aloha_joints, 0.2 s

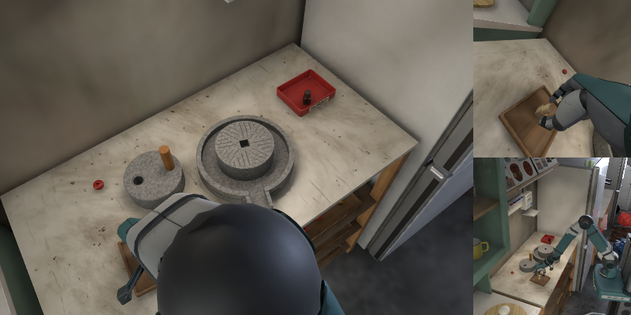R joints 7 30 124 -12 1, 562 -43 46, 1 1 -100, 99 -12 0, 23, tips 15 21 125, 15 74 125, 6 44 74. Torso joints 580. Base. Camera 214 19 789, 39 -40 -83, -76 -64 -5
[0.116, 0.526, 2.171, -0.206, 0.011, 0.24, 0.015, 0.021, 0.125, 0.015, 0.074, 0.125, 0.006, 0.044, 0.074, 0.580, 0.000, 0.000, 0.000]

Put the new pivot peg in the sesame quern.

[0.111, 0.518, 2.173, -0.200, 0.015, 0.14, 0.015, 0.028, 0.125, 0.015, 0.069, 0.125, 0.006, 0.044, 0.074, 0.580, 0.000, 0.000, 0.000]
